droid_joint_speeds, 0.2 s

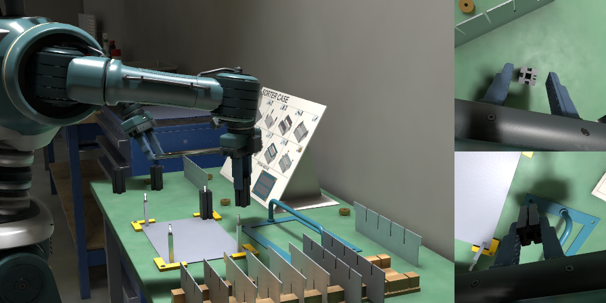R joints 80 27 -92 88 -99 83 -55, 489 -96 114, 1 0 -100, 89 46 1, 26. L joints 58 79 -77 110 -93 48 -21, 440 321 105, 32 -34 -88, -74 -67 -1, 46. Torso joints 484. Base. Camera -229 -1357 529, 46 86 -23, 88 -48 -3

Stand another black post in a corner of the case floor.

[0.11, 0.56, 0.00, 0.65, 0.08, 0.08, 0.77, 1.00, -0.01, 0.00, 0.00, -0.01, 0.00, -0.01, 0.00, 0.59, 0.004, 0.000, 0.000, 0.00]
